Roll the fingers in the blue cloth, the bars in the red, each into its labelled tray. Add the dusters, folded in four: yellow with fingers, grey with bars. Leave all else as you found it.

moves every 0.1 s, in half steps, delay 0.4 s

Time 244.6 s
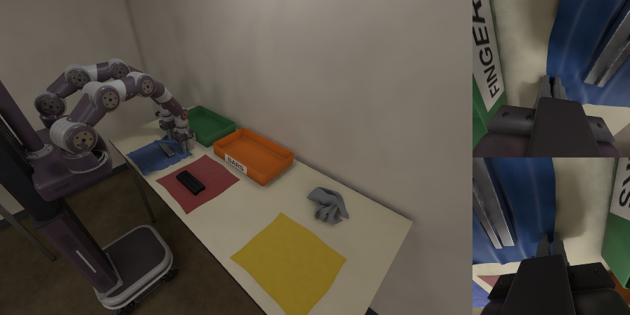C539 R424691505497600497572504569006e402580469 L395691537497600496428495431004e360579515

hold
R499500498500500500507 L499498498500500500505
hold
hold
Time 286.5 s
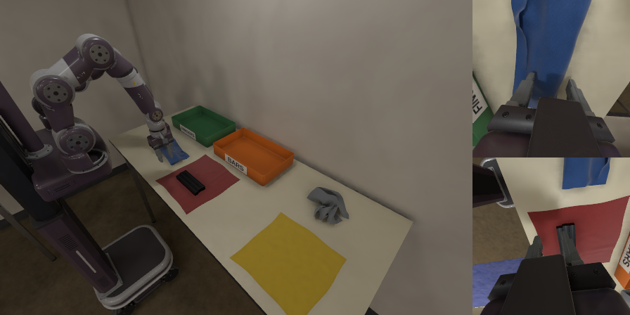C539 R415661451500600500572500569040e393541431 L394684507500600500421500439066e366564497

L498508499
L498504499500500500494
hold
L498500499500500500494
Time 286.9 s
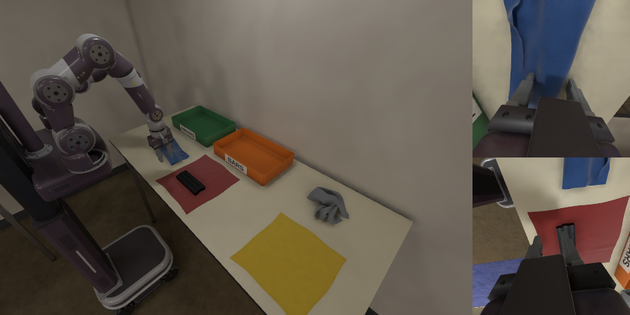C539 R415661451500600500572500569040e393541431 L394689507500600500421500439066e368568498

hold
L496498499500500500494
hold
L498498499500500500494
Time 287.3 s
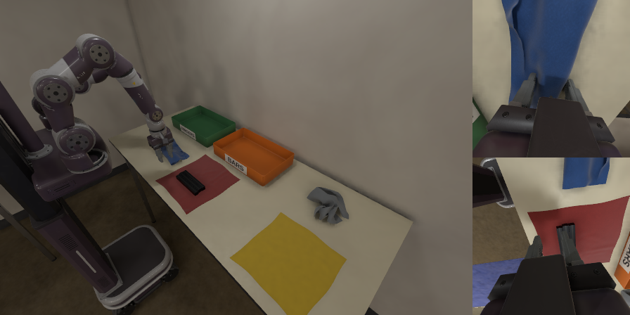C539 R415661451500600500572500569040e393541431 L394690507500600500421500439054e368569498

hold
L498500499500500500497
hold
hold
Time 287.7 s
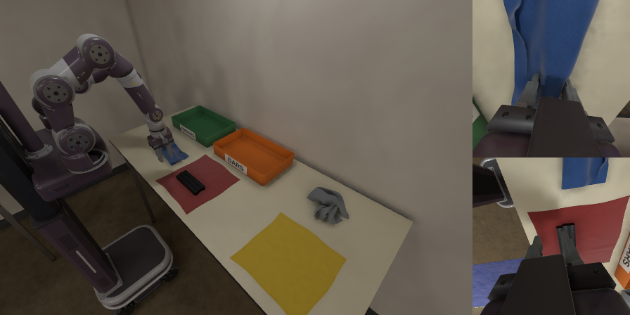C539 R415661451500600500572500569040e393541431 L394690507500600500421500439048e368569498

L498500499498500499494
L496500499
hold
hold
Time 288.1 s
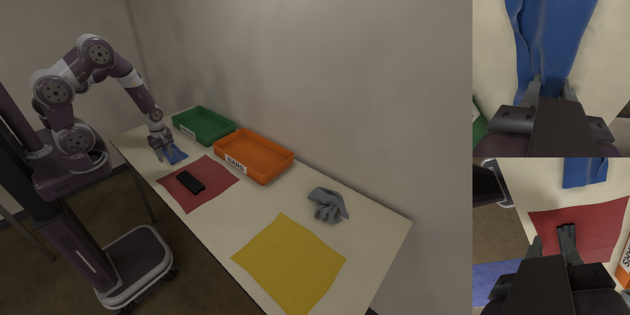C539 R415661451500600500572500569040e393541431 L394690507500600500421500439041e368569497

L496502499500500500494
hold
hold
hold
L496500499499500502500
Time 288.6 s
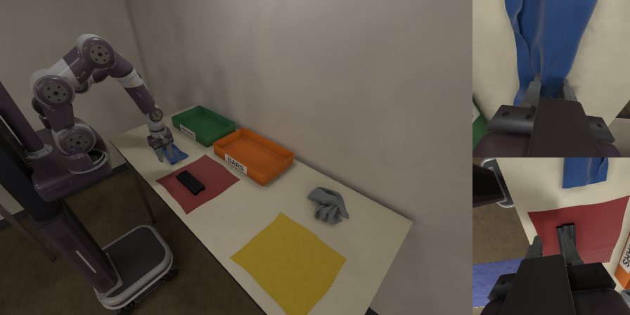C539 R415661451500600500572500569040e393541431 L394690507501600500421501439039e368568498

hold
hold
L497502497
hold
hold
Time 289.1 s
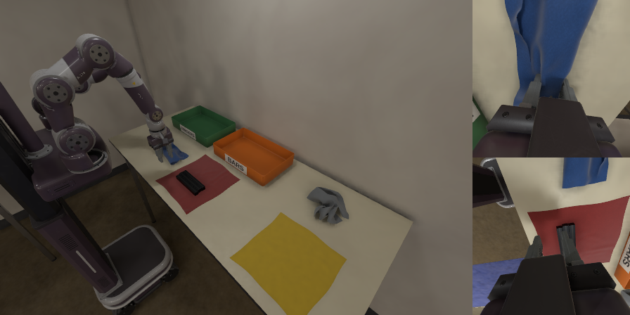C539 R415661451500600500572500569040e393541431 L394690507501600500421501439039e368568498

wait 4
L496498499
L496494499
L496486499
L498478499
L498470499
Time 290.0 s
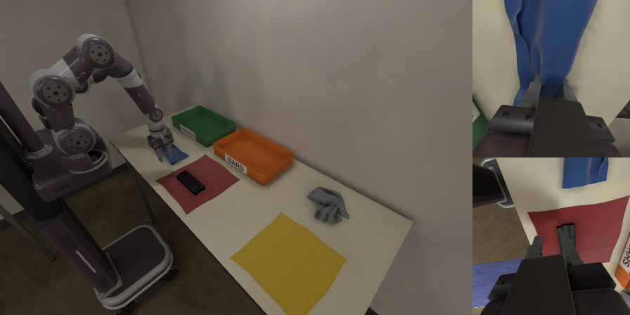C539 R415661451500600500572500569040e393541431 L394690506501600500421501439039e368568497

L499462502
L501454504
L501446504
L500442506500498500500
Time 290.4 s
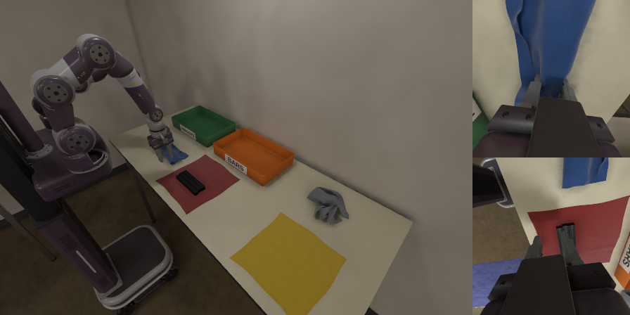C539 R415661451500600500572500569040e392541431 L394688506500600500421500439039e367567497

L503438511500494500500
L504436518500492500500
L504434522500492500500
L506438522500494500500
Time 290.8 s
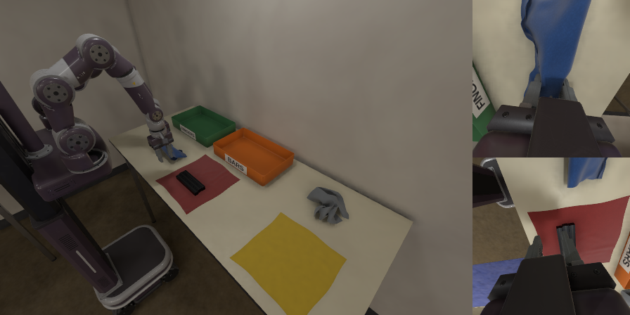C539 R415661451500600500572500569040e392541431 L394679507501600500421500439039e364560496

L507442519500494500500
L504454516500492500500
L503466511500492500500
L500482506
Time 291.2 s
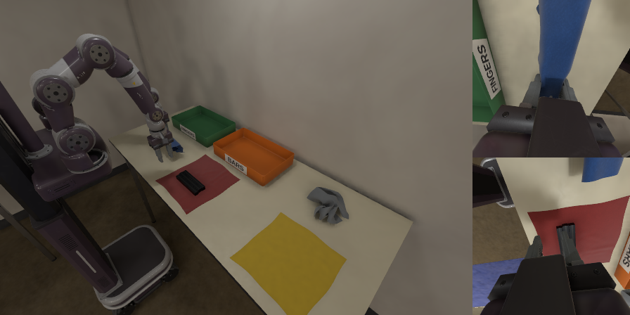C539 R415661451500600500572500569040e393541431 L395666510501600500424500435039e358551496

hold
hold
hold
hold
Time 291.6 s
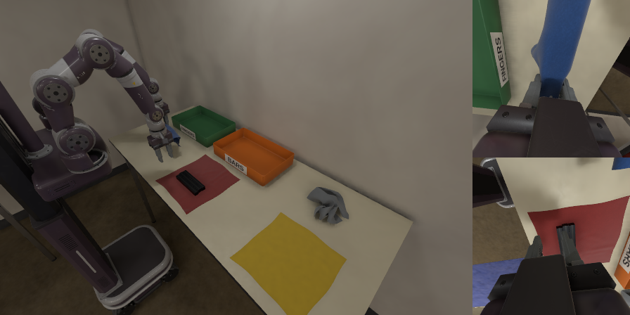C539 R415661451500600500572500569040e393541431 L397657514500600500427500431039e354547497

hold
hold
hold
hold
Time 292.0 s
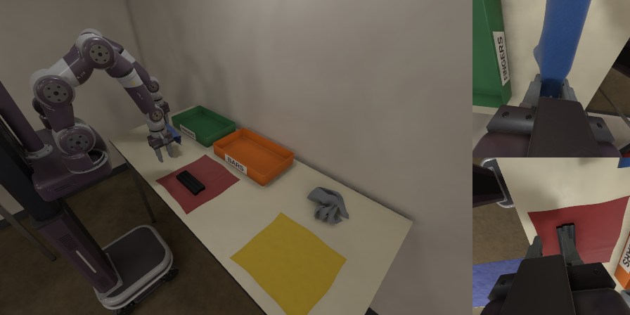C539 R415661451500600500572500569040e392541431 L397656514500600500428500431039e354547497

hold
hold
hold
hold
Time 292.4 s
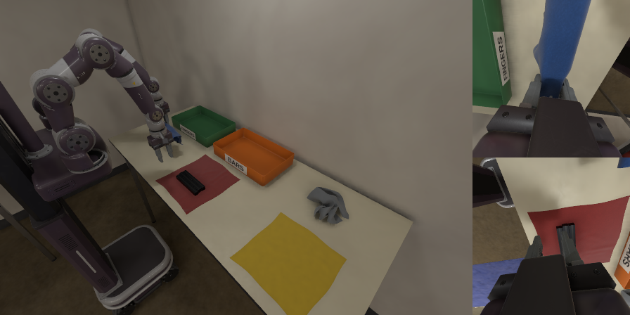C539 R415661451500600500572500569040e392541431 L397656514500600500428500431039e354547497

hold
L485488519
L473480538
L468476549
L466480551
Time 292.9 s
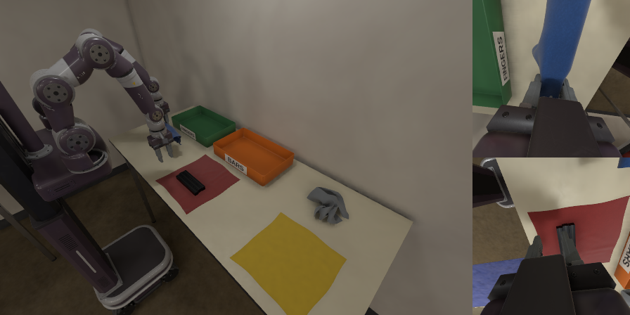C539 R415661451500600500572500569040e392541431 L397656514500600500428500431039e354547497

L466482549
L467482547
L469486546
L471490546
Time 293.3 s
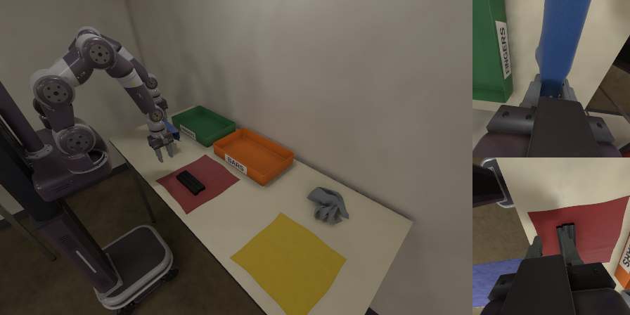C539 R415661451500600500572500569040e393541431 L393654521501600499428500431039e351545500

L471492546
L472492544
L472494544
L473494540
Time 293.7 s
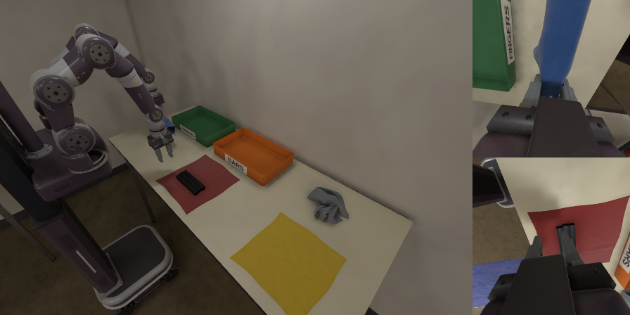C539 R415661451500600500572500569040e393541431 L386651531501600499428500431039e346543505

L483496524
hold
hold
L499496498
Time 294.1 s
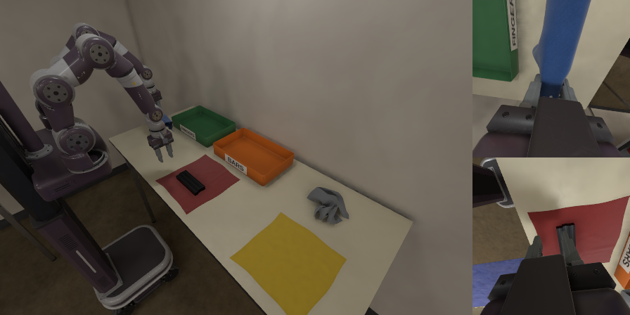C539 R415661452500600500572500569040e393541431 L380650542501600499428500431039e341543511

hold
hold
hold
hold
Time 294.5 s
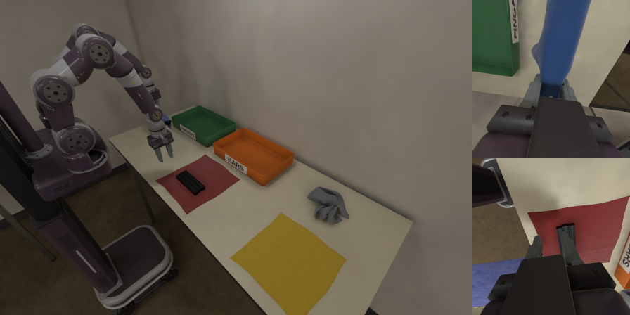C539 R415661452500600500572500569040e392541431 L379650544500600500428500431039e341543511

B501499500
B503498500
B504497500
B505497500
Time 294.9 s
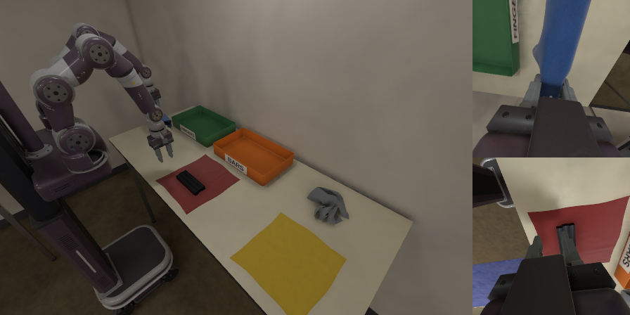C539 R415661452500600500572500569040e392541431 L379650544500600500428500431039e341543511

B507496500
B508495500
B508495500
B508495500
